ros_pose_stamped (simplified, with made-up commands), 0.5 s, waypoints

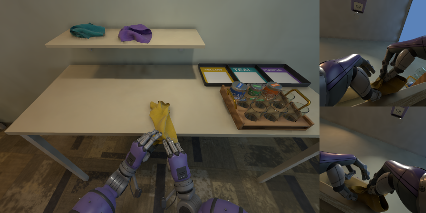R 432 -26 830, 95 28 -12, 11 3 99, 0, tips 15 40 126, 23 49 125, 7 50 127, -10 43 56. L 447 11 828, 72 -69 -7, -6 5 -100, 50, tips 15 -14 125, 23 -81 126, 6 -79 125, -10 -40 66. Base. Head 0 46. Camera 173 0 1295, 70 0 -72, 0 -100 0
right_pose: {position: {x: 0.4323, y: -0.0263, z: 0.8305}, orientation: {x: 0.447, y: 0.599, z: 0.532, w: 0.398}}
right_gripper: {position: 0.0000}
right_thumb: {thumb_x: 0.0151, thumb_y: 0.0397, thumb_z: 0.1258}
right_index: {index_x: 0.0232, index_y: 0.0491, index_z: 0.1253}
right_middle: {middle_x: 0.0070, middle_y: 0.0502, middle_z: 0.1267}
right_ring: {ring_x: -0.0100, ring_y: 0.0432, ring_z: 0.0558}
left_pose: {position: {x: 0.4469, y: 0.0106, z: 0.8280}, orientation: {x: -0.289, y: 0.673, z: -0.626, w: 0.267}}
left_gripper: {position: 0.0502}
left_thumb: {thumb_x: 0.0152, thumb_y: -0.0145, thumb_z: 0.1246}
left_index: {index_x: 0.0235, index_y: -0.0808, index_z: 0.1257}
left_middle: {middle_x: 0.0064, middle_y: -0.0787, middle_z: 0.1251}
left_ring: {ring_x: -0.0098, ring_y: -0.0401, ring_z: 0.0661}
base: {forward: 0.0000, left: 0.0000, turn_left: 0.000}
head: {pan: 0.001, tilt: 0.799}

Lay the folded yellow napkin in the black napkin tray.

right_pose: {position: {x: 0.4317, y: -0.0256, z: 0.8307}, orientation: {x: 0.447, y: 0.599, z: 0.532, w: 0.398}}
right_thumb: {thumb_x: 0.0186, thumb_y: 0.0759, thumb_z: 0.1087}
right_index: {index_x: 0.0189, index_y: 0.0336, index_z: 0.1180}
right_middle: {middle_x: 0.0038, middle_y: 0.0324, middle_z: 0.1157}
right_ring: {ring_x: -0.0100, ring_y: 0.0437, ring_z: 0.0554}
left_pose: {position: {x: 0.4409, y: 0.0206, z: 0.8320}, orientation: {x: -0.289, y: 0.673, z: -0.626, w: 0.267}}
left_gripper: {position: 0.0387}
left_thumb: {thumb_x: 0.0151, thumb_y: -0.0210, thumb_z: 0.1244}
left_index: {index_x: 0.0235, index_y: -0.0722, index_z: 0.1257}
left_middle: {middle_x: 0.0063, middle_y: -0.0720, middle_z: 0.1251}
left_ring: {ring_x: -0.0099, ring_y: -0.0402, ring_z: 0.0666}
base: {forward: 0.0002, left: -0.0001, turn_left: 0.000}
head: {pan: -0.009, tilt: 0.795}
